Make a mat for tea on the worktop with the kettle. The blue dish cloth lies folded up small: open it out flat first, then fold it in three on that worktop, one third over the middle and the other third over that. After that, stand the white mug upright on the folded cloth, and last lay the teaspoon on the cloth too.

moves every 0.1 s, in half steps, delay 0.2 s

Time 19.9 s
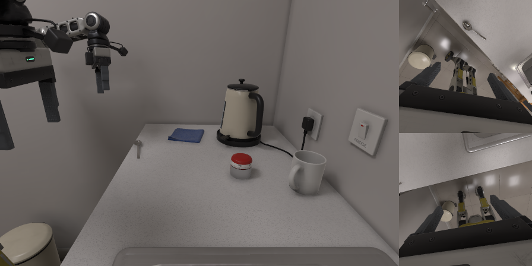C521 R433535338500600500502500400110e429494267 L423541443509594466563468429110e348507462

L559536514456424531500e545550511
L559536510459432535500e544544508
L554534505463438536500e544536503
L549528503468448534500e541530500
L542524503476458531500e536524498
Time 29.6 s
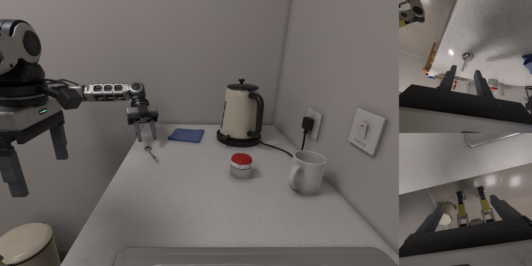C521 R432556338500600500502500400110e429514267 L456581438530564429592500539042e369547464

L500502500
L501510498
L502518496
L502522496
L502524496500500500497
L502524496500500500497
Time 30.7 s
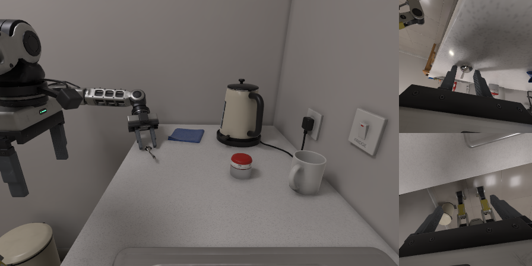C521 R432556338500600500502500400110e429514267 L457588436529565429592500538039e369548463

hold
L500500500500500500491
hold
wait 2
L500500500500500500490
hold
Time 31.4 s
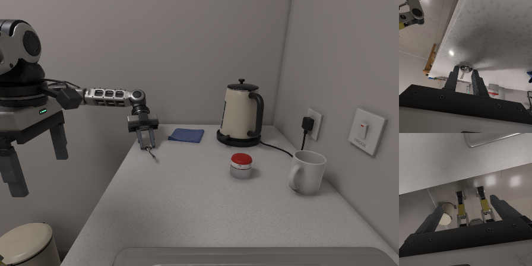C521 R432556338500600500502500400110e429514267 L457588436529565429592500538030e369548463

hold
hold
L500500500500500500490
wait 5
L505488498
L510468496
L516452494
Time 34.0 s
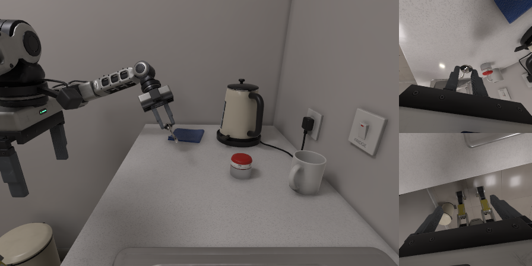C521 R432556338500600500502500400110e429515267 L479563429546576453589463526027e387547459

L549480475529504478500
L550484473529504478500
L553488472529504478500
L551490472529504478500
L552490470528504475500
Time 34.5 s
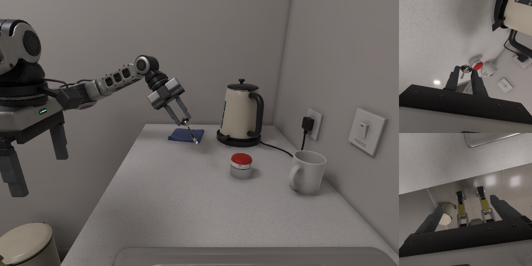C521 R432555338500600500502500400110e429515267 L494558422560575472579439509027e397546454

L553490468528506475500
L553492468529506478500
L552490470529504478500
L550490469529504478500
L551488467529504478500e531496472
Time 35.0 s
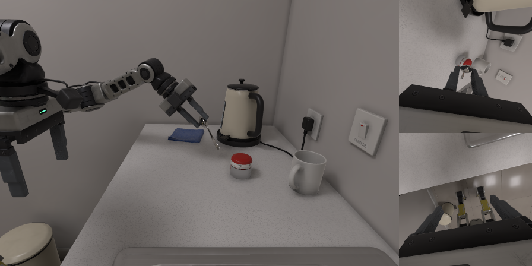C521 R432556338500600500502500400110e429515267 L508555413575565488564424486027e406547447

L551488467529504478500e532494470
L550488469530504476500e533498468
L551490467530504476500e528502469
L551490467529504478500
L550490469526504479500
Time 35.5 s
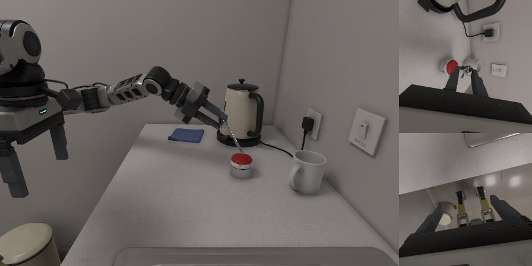C521 R432556338500600500502500400110e429515267 L522552404587549501546420462027e415546439

L549498471520504483500
L548506473514502488500
L547512476507500494500
L543518479
L543522481
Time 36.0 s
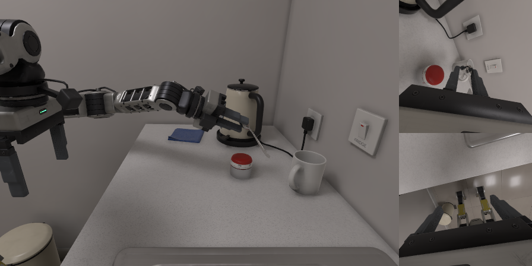C521 R432556338500600500502500400110e429515267 L536552397593536506534422447027e423547427

L540520482
L524512489
hold
hold
L506506496
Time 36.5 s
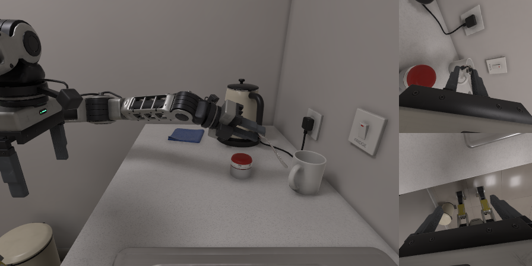C521 R432556338500600500502500400110e429515267 L544556393593536506534422447027e428548418

L513512490
L514516487
L512514488
L511514489
L512512488
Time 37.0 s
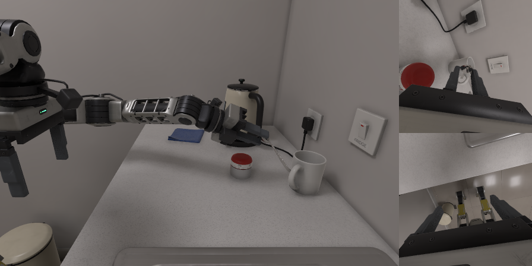C521 R432556338500600500502500400110e429515267 L547559391593536507534422447027e429549414

L512512488
L510512487
L511512489
L511512489
L509512489
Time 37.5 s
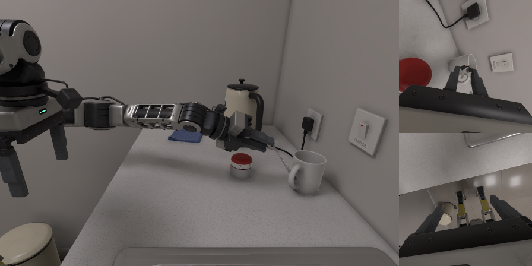C521 R432556338500600500502500400110e429515267 L550563387593536506534422447027e431550408

L507510488
L499508487499502502500
L490504487498506504500
L486502487497508503500e497498523
L484502487496508505500
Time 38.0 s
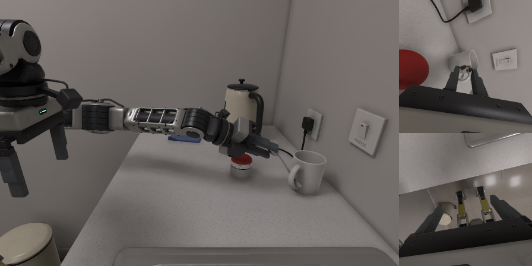C521 R433556338500600500502500400110e429515267 L550565384593537504534422447027e431550405

L483502484496510505500
L481502483497514503500
L478502486498514504500
L479500487498514504500
L487498490
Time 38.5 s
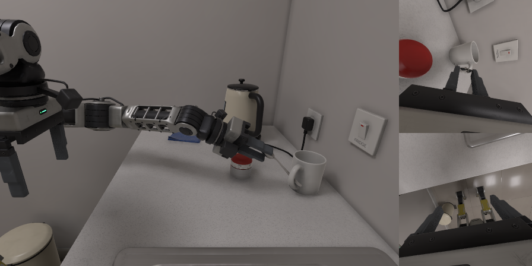C521 R433556338500600500502500400110e429515267 L545566380591540494531422446027e430551412

hold
hold
hold
L501502503488496503500
L502502505475490507500
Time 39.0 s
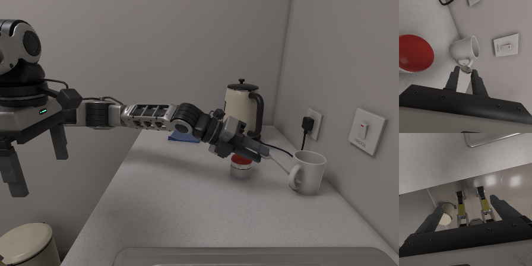C521 R432556338500600500502500400110e429515267 L544565379591541491530422445027e429551414

L502502505470488509500
L503502503472490510500
L502504505472490510500
L502502505472488510500
L502504505472488510500
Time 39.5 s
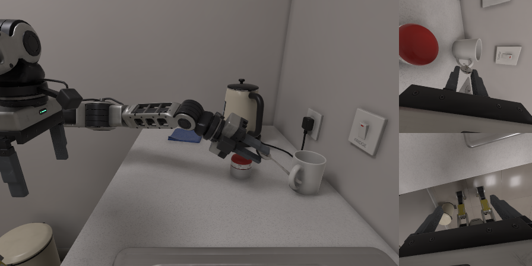C521 R432556338500600500502500400110e429514267 L544566380588546488541414470027e429552412

L503502503473490508500
L503504503473490508500
L502504505472488510500
L500504504470488509500
L501502503470488509500e502496496
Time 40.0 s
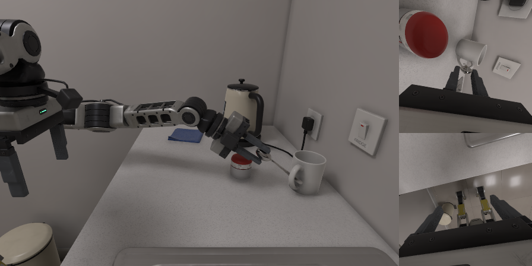C521 R432556338500600500502500400110e429514267 L545567381585550484550414498027e430552410

L501502503472490510500
L503502503472490510500
L503506503472488510500
L501506503473488508500
L501504503473490508500
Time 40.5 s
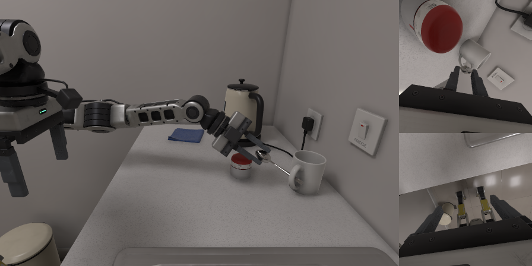C521 R432556338500600500502500400110e429514267 L546568382582553479557422527027e431551408

L500504504472490510500
L501504503472490510500
L501504503472488510500
L501504503472488510500
L499504502472490510500
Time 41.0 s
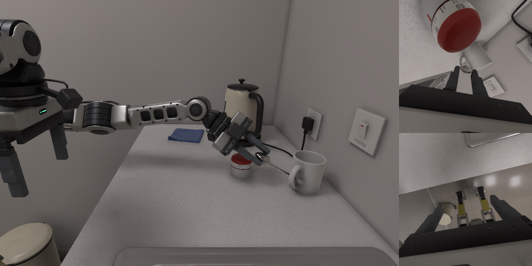C521 R432556338500600500502500400110e429514267 L546569383580554473559438552027e431551407

L500504500473490508500
L498504499470488509500
L498504499470488509500
L499504502472490510500
L499504502472490510500
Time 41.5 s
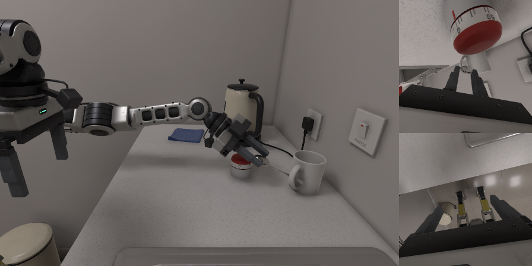C521 R432556338500600500502500400110e429514267 L545570383579552467557460572027e431552406

L498502499472488510500
L497504501472488510500
L497504501473490508500
L498506499473490508500
L499504497475490509500
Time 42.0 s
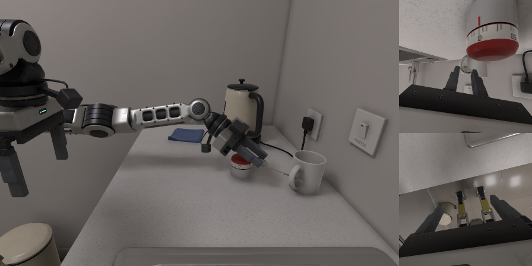C521 R432556338500600500502500400110e429514267 L545572383577550461551487585027e431553406

L500502500484494506500
L500500500
hold
L500500500500500500500
L498500499
L494500489500504500500
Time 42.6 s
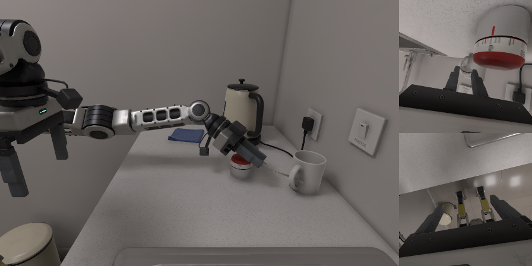C521 R432556338500600500502500400110e429514267 L545572383577548459547500588027e431554406

L488500482500510500500
L486500477500516500500e497498507
L483500478500518500500e500496506
L480498481500520500500
L477500482498522499500
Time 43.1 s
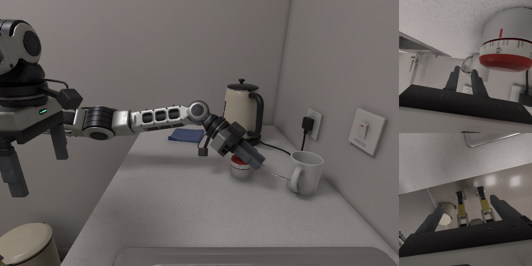C521 R432556338500600500502500400110e429515267 L542572379573548452554500584027e430555408

L477500484500522500500
L478500486500520500500
L485500489500512500500
hold
hold
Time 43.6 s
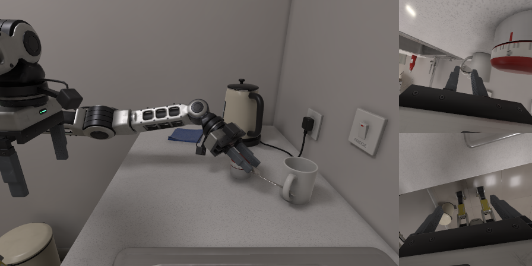C521 R432556338500600500502500400110e429514267 L537572375563548439569500572027e430555408

hold
L480498491500516500500
L461498484500530500500
L452500484500534500500
L449500487500534500500
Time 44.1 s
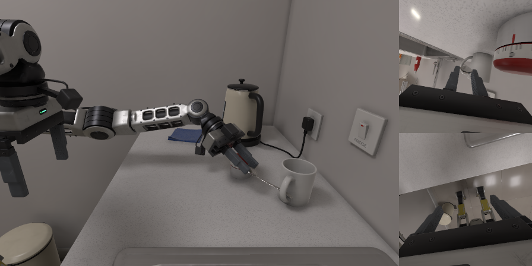C521 R433556338500600500502500400110e429514267 L533572373558548434575500566027e430555409

L450500490500534500500
L451500492500532500500
L450500494499526502500
L451500497499520502500
L453502498500516500500
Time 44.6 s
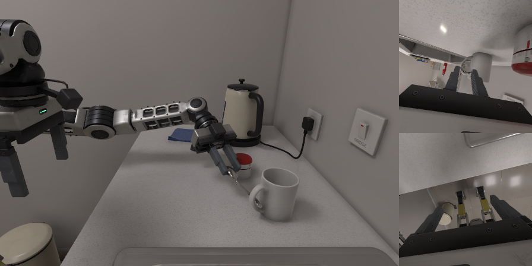C521 R433556338500600500502500400110e429514267 L520572370536548420591499541027e429557412

L454500496500514500500
L458500497500512500500
L461500499500510500500
L463500500499508502500
L464500498499508502500
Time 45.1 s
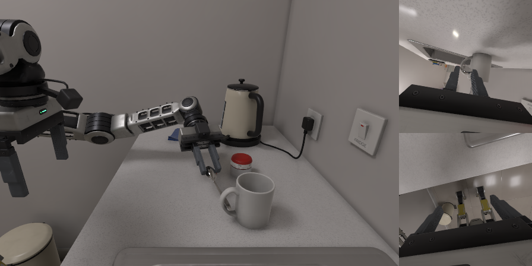C521 R432556338500600500502500400110e429514267 L508572370525548416596499528027e424565419

L464500498500508500500
L467500501500506500500e481514525
L482498512
L497496523
L501494533
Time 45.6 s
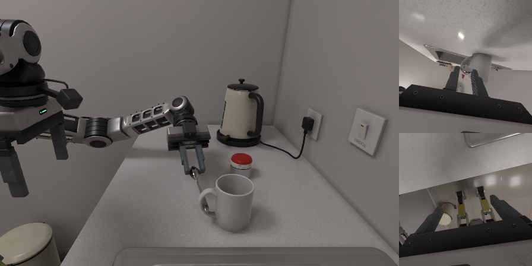C521 R432556338500600500502500400110e429515267 L499572370520548415597500523027e420569424

L496494542
L491492546
L490492544
L495494526
hold
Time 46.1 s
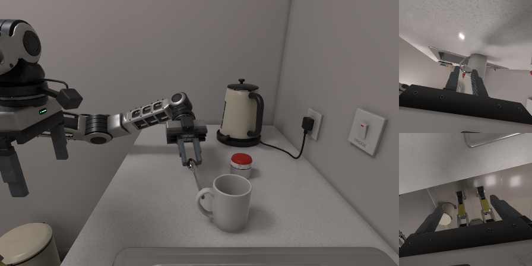C521 R432555338500600500502500400110e429515267 L498570380520548415597500522027e418567428

hold
hold
L489492495511516474500
L481482490519532449500
L477476488523538440500
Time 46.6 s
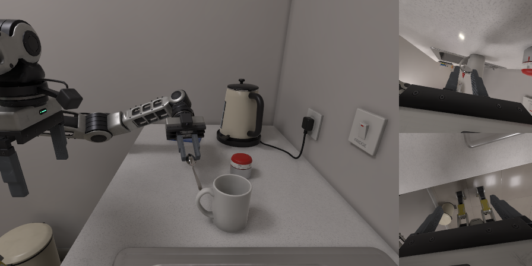C521 R433556338500600500502500400110e429515267 L496569382519549415598492518027e418567429

L478476491523538440500
L478478491522538442500
L478478491522538442500
L479478489523538440500
L479478487523538440500
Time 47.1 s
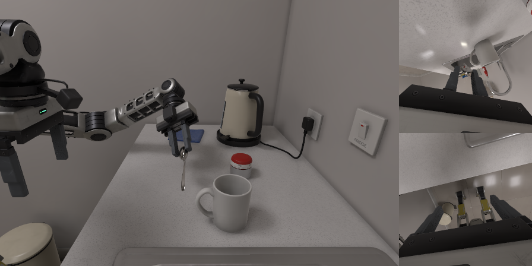C521 R432556338500600500502500400110e429515267 L490563379520557420577441477027e417566431

L481480488523538440500
L482482486522540442500e493494512
L483488484523542445500
L483492484526544448500
L485498483528546449500
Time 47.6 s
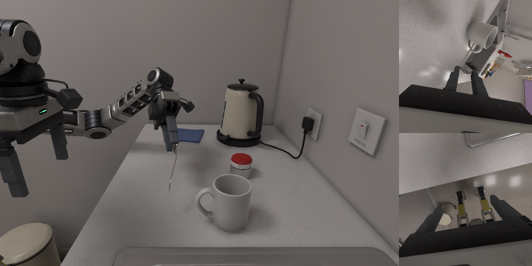C521 R432556338500600500502500400110e429515267 L485558375524562425521421442027e415565433

L485500483527548451500
L485500483528548453500
L488502482528548453500
L489504480529550452500
L489506480529550452500
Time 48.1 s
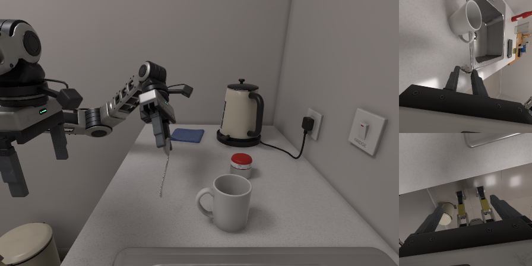C521 R432555338500600500502500400110e429515267 L481558371523570433458445428027e417563432

L489504480529550452500
L490504483527548453500
L492510484523542460500
L493514486520534467500
L495522491510518481500
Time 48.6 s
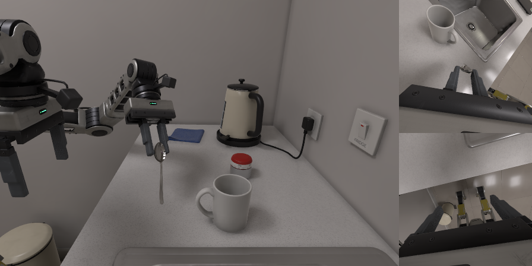C521 R432555338500600500502500400110e429515267 L478560366526576441415490449027e418563431

L497530503502506494500
L492530518
L487526531500500500500
L482526538
L482530538
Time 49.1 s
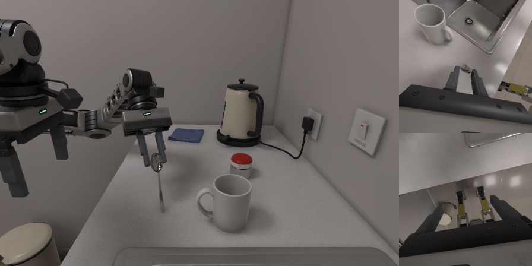C521 R432555338500600500502500400110e429515267 L476566368528577442410500456027e414567435

L483532536
L481534535
L483536534
L486540529
L491540522
